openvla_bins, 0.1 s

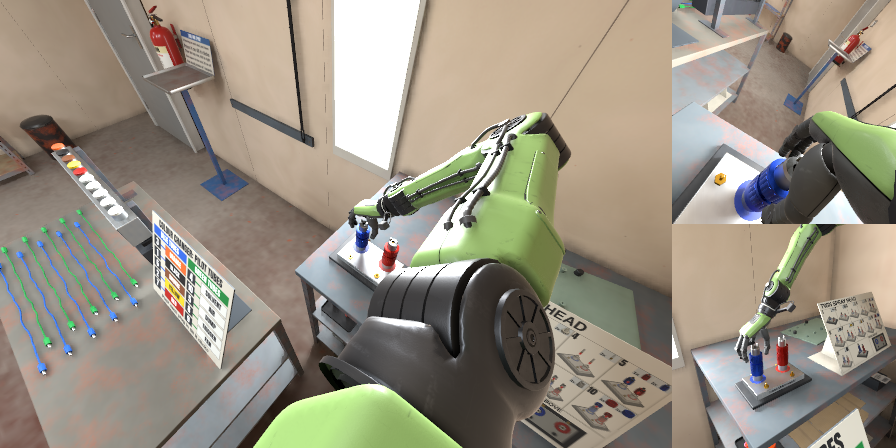R 88 18 846, 0 65 76, -74 -51 44, 62, tips 15 8 124, 23 85 126, 7 85 125, -10 40 66. Base. Head -52 50. Camera 1633, 0 -64 -77

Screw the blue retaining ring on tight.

128 127 128 132 122 118 164 128 128 128 128 128 128 128 128 128 128 128 128 128 128 128 128 128
